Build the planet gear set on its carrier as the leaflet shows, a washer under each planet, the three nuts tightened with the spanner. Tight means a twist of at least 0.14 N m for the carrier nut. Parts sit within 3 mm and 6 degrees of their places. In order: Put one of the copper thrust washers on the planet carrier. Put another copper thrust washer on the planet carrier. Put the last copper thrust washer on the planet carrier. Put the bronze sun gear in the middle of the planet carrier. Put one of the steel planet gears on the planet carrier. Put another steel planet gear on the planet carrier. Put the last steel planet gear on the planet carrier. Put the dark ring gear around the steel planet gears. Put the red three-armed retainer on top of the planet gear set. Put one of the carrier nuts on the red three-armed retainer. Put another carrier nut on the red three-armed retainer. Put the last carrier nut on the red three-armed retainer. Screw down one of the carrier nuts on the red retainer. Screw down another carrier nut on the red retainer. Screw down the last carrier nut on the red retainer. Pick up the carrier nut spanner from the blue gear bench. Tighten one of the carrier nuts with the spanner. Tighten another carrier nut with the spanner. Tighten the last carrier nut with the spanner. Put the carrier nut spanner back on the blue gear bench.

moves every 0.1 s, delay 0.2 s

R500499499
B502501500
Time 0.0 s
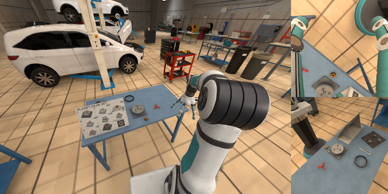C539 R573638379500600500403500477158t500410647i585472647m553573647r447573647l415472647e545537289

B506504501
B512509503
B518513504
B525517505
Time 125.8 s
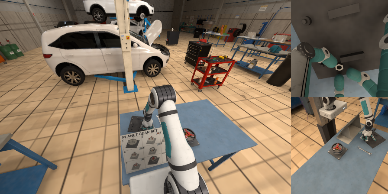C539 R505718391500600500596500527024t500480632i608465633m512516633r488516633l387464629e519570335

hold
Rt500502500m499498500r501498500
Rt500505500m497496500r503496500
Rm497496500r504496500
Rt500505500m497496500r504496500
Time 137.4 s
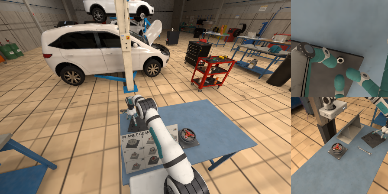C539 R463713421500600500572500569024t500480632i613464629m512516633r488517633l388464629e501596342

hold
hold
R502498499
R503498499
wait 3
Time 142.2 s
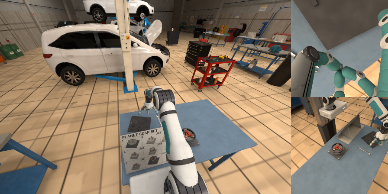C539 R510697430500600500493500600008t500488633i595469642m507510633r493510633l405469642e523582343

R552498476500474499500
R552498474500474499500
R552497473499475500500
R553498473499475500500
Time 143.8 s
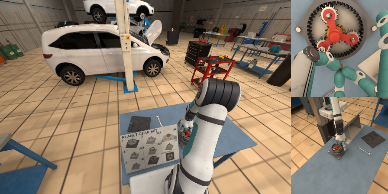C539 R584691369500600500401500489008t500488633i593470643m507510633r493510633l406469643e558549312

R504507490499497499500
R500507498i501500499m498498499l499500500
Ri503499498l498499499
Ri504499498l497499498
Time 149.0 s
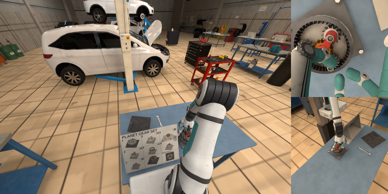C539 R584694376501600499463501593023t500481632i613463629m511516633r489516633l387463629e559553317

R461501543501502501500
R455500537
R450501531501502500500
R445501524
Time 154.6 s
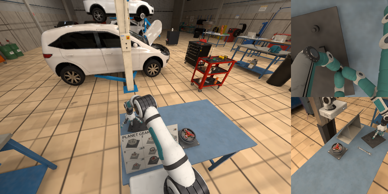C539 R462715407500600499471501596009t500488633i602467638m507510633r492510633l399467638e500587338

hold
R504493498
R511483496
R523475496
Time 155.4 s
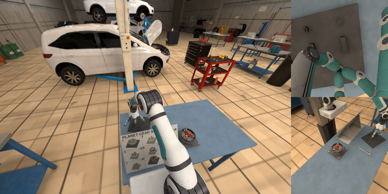C539 R474704406500600500472500596009t500488633i601468640m507510633r492510633l405469643e506577335

R560493506500502499500
R560493506500502500500
R562494507500502500500
R563495507500503499500
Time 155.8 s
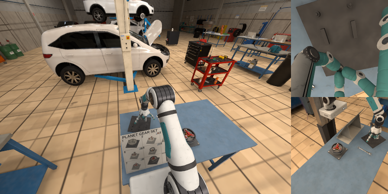C539 R500700409500600500475500597009t500488633i601468640m507510633r492510633l405469643e518570335

R562495506
R561494502500502500500
R561493495500502500500
R559492486500503499500
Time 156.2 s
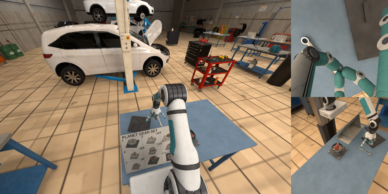C539 R527698412500600500478500597009t500488633i601468640m507510633r492510633l405469643e531568335

R554491477
R550491468500502499500
R548493461500502500500
R546494459500502500500
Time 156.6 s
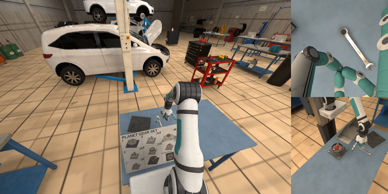C539 R552695405500600500481500598009t500488633i601468640m507510633r492510633l405469643e543563332

R545493459499502499500
R545493460499503499500
R546494460
R547495460500502500500
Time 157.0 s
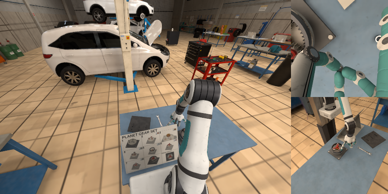C539 R572693387500600500484500599009t500488633i601468640m507510633r492510633l405469643e552555322

R547496461500503500500
R544499466
R537503475499501499500
R527505484
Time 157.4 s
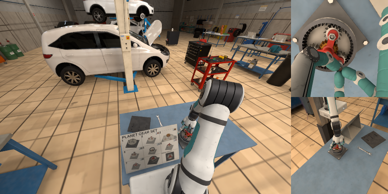C539 R594691369499600501488499599009t500488633i601468640m507510633r492510633l405469643e563550311

R517505492
R509504496
hold
hold
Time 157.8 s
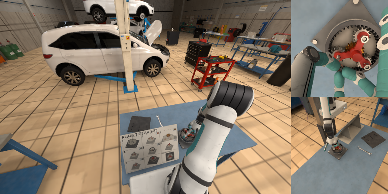C539 R603693365500600500489500599009t500488633i601468640m507510633r492510633l405469643e567552311

hold
hold
hold
R499499499
R498499499
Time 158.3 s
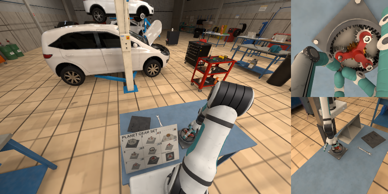C539 R603693365500600500489500599009t500488633i601468640m507510633r492510633l405469643e567552311

hold
hold
hold
R500506499
R500513499
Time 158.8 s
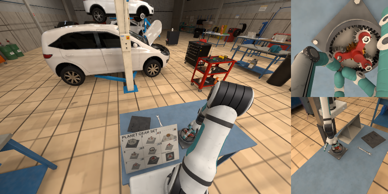C539 R603693365500600500489500599009t500488633i601468640m507510633r492510633l405469643e567552311

R500513499
R500509499500502500500
R499504499500511500500
R499502499501520500500
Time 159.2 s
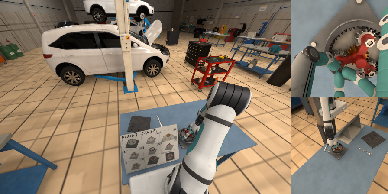C539 R603699365500600499490501599009t500488632i601468640m507510633r492510633l405469643e569554313

R499501499501527500500
R499501499500530500500t500504498r503497498
R500501499500531500500
R500501499500532500500
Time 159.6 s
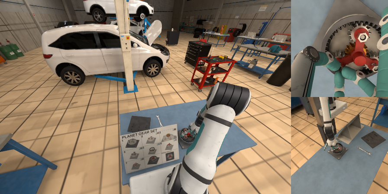C539 R603699365500600500527500596008t500488633i601468640m507509633r492510633l405469643e569555314

R499501499500532500500r503497497
R499501499500531500500
R499501499500531500500
R499501498500532500500
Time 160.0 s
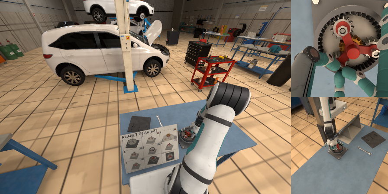C539 R603699365500600500569500573009t500488633i601468640m507509633r492511633l405469643e569555314

R500501498500532500500
R500501498500529500500t500503498m498498498r502497498
R500500498500518500500t500501499m499499499r501499499
Rt500499500m500501500r499500500
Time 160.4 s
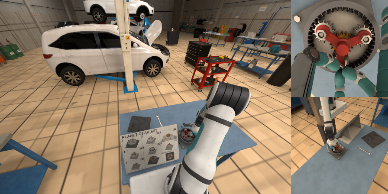C539 R603699365500600500592500539009t500488633i601468640m508509633r493511633l405469643e569555314

Rr499501500
Rt500498500m500501500
Rm501501500r499502500
Rt500497500m502503500r498503500
Rt500494500i504499497m504507500r496505500l494498496
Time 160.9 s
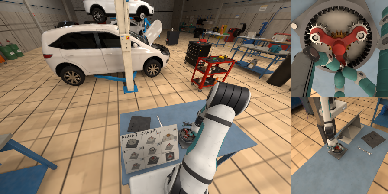C539 R603699364500600500596500529011t500487633i601468640m508510633r492512633l405469643e569555314

Ri507497494m503505500r497503500l488496492
Ri507497494l488496491
Ri508497493l489496491
hold
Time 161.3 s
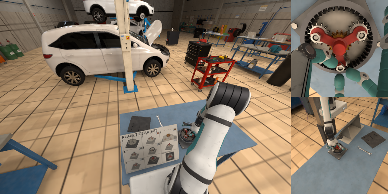C539 R603700364500600500596500529022t500481633i605466636m511516633r489516633l397467638e569555314

Ri504499496l495498496
hold
Rl499500499
hold
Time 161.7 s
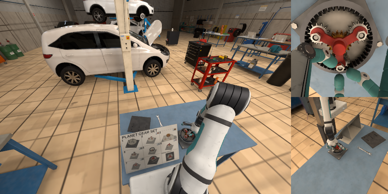C539 R603699364500600500596500529023t500481633i611464630m512516633r488516633l388463630e569555314

R499493499i501500499l499500499
R499486499l497499497
R500483499
R500483499
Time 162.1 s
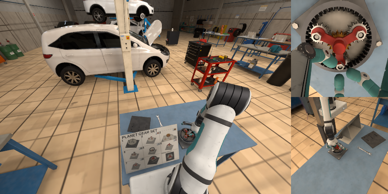C539 R603698364500600500596500529023t500481633i612464629m512516633r488516633l390464632e568554313

R500487499
R500491500
hold
hold
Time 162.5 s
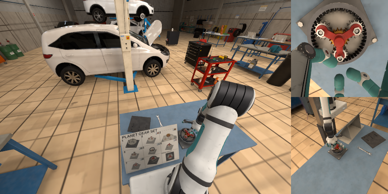C539 R603692364500600500596500529023t500481633i613464629m512516633r488516633l389464631e566551310

hold
Rt500497502i499500501m501502502r499502502l499500498
Rt500482512i493502507m510514512r490514512l505502505
Rt500459517i483505513m525535517r475535517l515505510
Rt500445511i476507515m534546511r466547511l521507512
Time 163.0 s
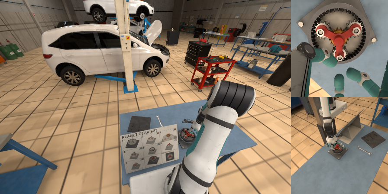C539 R603691364500600500596500529027t500478634i612464629m513517634r487517634l390464632e566551309

Rt500453502i479507512m530541502r470541502l519506510
Rt500470496m518525496r482526496
Ri495502502
hold
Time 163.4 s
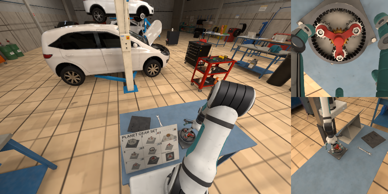C539 R603691364500600500596500529147t500419649i588471645m548566649r452566649l411471645e566551309

hold
R499498499500486500500t500505500i497501500m498497500r502497500l504501500
R499498499500473500500t500507500i495502500m497496500r503494500l507502500
R500498499500468500500t500506500i495502500m497496500r502496500l505501500
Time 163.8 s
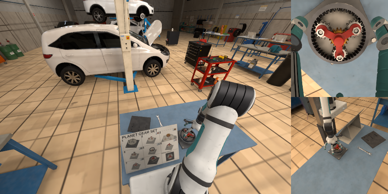C539 R603691364500600500595500532158t500410646i585472646m552572646r448573647l415472647e566551309

R500498499500467500500t500505500i495502500m497496500r503496500l504501500
R500498499500468500500t500507500i493502500m497496500r504495500l504502500
R500499499500468500500t500509500m497496500l505502500
R500499499500468500500t500508500i494502500m496494500r504495500l507503500
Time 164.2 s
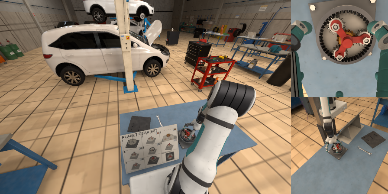C539 R603691364500600500569500573147t500419646i578475647m548566647r452566647l422474647e566550309

R500498499500468500500t500506500i493502500m495493500r504494500l509503500
R500498499500467500500t500505500i491503500m494492500r506492500l510503500
R500498499500467500500t500505500i490503500m494491500r506491500l510503500
R500499499500468500500t500506500i489503500m493491500r506491500l511503500
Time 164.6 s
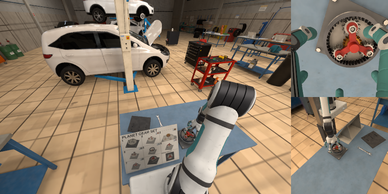C539 R603690364500600500526500597128t500429646i569478647m543559647r457559647l431478647e566550309

R499499499500468500500t500506500i490503500m494491500r506491500l510503500
R499499499500468500500t500506500i490503500m494492500r507491500l510503500
R500498499500468500500t500507500i495502500m497496500r503497500l504502500
R500498499500467500500t500508500i495502500m497496500r503496500l505502500
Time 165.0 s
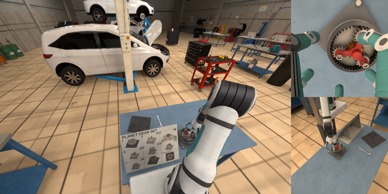C539 R603690364500600500477500597105t500436646i557481647m535548647r465548647l444482647e566550309

R500499499500467500500t500508500i494502500m496495500r504495500l506502500
R499499499500468500500t500509500i492503500m495493500r505492500l509503500
R499498499500468500500t500510500i490503500m494492500r506491500l510503500
R500498499500468500500t500510500i489503500m493491500r507491500l511503500
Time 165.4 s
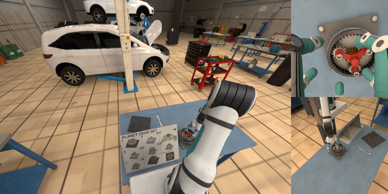C539 R603690365500600500429500570086t500448647i548484647m530541647r470541647l452485647e566550309

R500498499500468500500t500510500i489503500m493491500r507491500l510503500
R500498498500467500500t500511500i489504500m493491500l510503500
R499499498500467500500t500511500i495502500m497495500r504495500l506502500
R499499499500468500500t500511500i495502500m497495500r504495500l506502500
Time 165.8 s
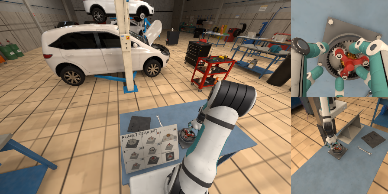C539 R603689364500600500406500533063t500459647i537488647m523532647r477531647l463488647e566550309

R499499499500468500500t500505500i493502500m496494500r504494500l506502500
R500499499501467500500t500505500i491503500m494492500r505493500l509503500
R500499499501467500500t500506500i489504499m494491499r504494499l506502499
R500498499500466500500t500509500i494502499m496495499r504495499l506502499
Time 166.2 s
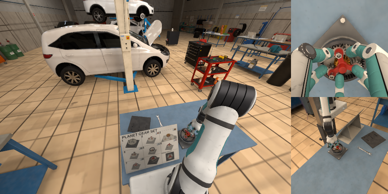C539 R602689364500600500401500484045t500470647i529490647m518525647r482525647l471490647e565550308

R500500499500465500500t500505500i494502500m496495500r503495500l505502500
R500507499500474500500t500505500i496501500r503496500
R499513499500486500500m498497500r503496500l505502500
R499513500500494500500t500504499i496501498m497496498r503496498l504501498
